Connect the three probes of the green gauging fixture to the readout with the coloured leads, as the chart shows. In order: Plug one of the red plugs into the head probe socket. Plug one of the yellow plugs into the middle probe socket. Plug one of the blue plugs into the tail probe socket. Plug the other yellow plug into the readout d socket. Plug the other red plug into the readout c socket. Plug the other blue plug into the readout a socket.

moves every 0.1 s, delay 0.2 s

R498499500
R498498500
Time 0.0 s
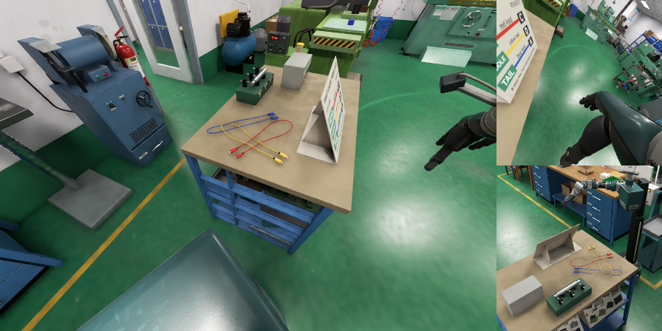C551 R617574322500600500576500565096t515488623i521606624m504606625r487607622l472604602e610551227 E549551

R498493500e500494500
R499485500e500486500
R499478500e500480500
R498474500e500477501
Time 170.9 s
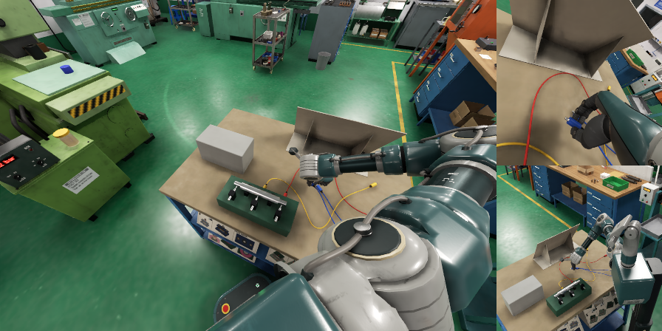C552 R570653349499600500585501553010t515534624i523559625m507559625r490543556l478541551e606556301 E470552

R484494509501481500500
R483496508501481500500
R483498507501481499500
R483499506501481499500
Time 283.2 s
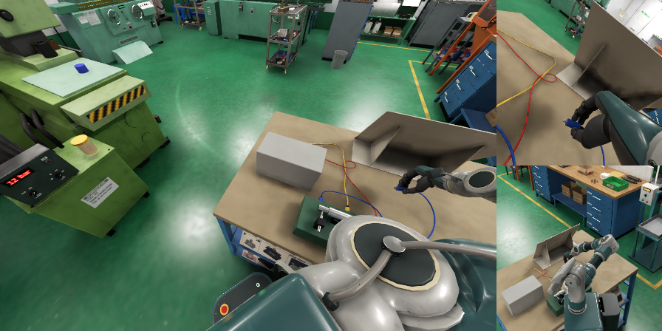C552 R639628328491600502528501596009t514534624i524557626m506559625r490543556l478541551e615534239 E470552

R473496516500483500500
R473497516500483500500
R474498517500483499500
R473499517500483499500
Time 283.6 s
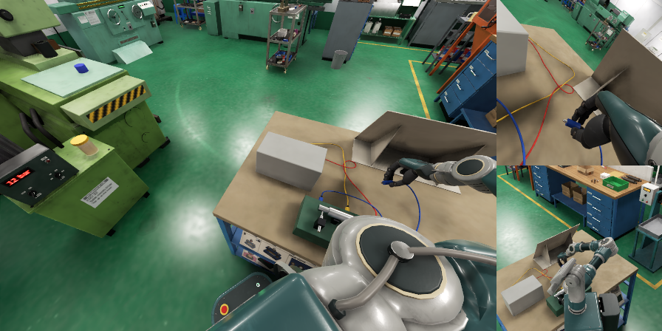C552 R629627334491600500503500600009t514534624i524557626m506559625r490543556l478541551e616539239 E470552

R474499516500484500500
R473500515500485500500
R474499515500485499500
R474499517500485499500
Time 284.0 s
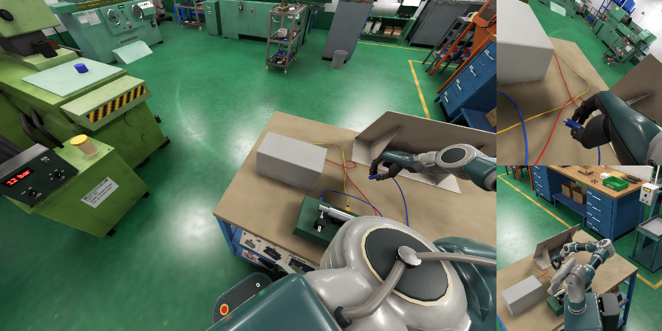C552 R619626341492600498479500598009t514534624i524557626m506559625r490543556l478541551e618545244 E470552

R475499519500485500500
R477499521500486500500
R478499522500486499500
R479500522500487499500
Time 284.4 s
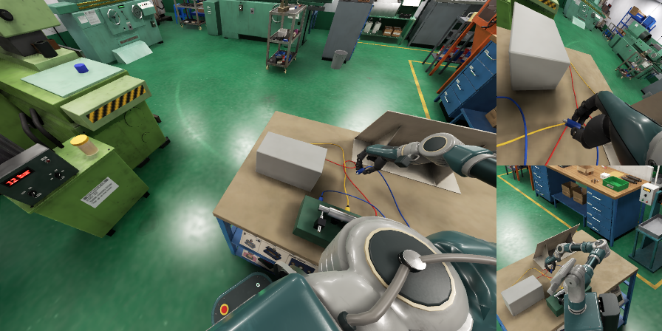C552 R609626348494600497459501591009t514534624i524557626m506559625r490543556l478541551e619548251 E470552

R480501521500487499500
R480501522499488498500
R479501523499488498500
R478502523499489499500
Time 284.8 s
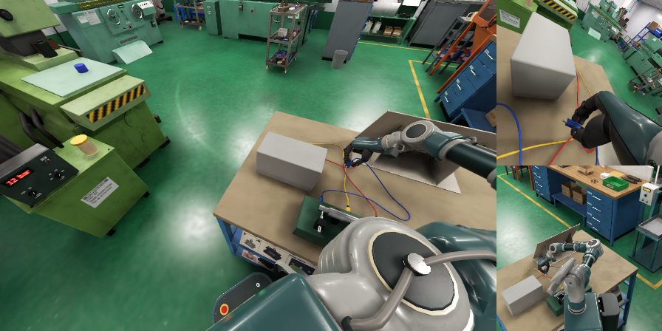C552 R600627358496600495441502581009t514534624i524557626m506559625r490543556l478541551e618552265 E470552

R478503521499490499500
R479504520499491499500
R479507519498492499500
R480510519498493499500
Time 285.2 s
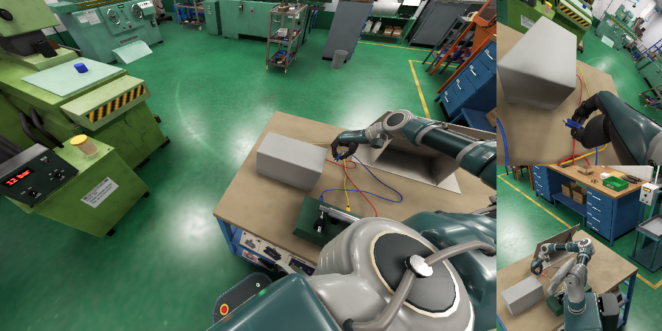C552 R593628366499600493431504572009t514534624i524557626m506559625r490543556l478541551e617553275 E470552

R480512518497493499500
R480512518497493499500
R480513517498492499500
R481515516498491499500
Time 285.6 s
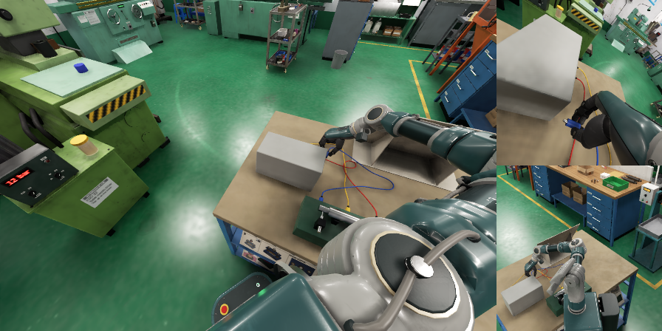C552 R585632374501599489424508564009t514534624i524557626m506559625r490543556l478541551e613554288 E470552

R482516513498491500500
R485513510498492500500
R489510506499494500500
R494505503
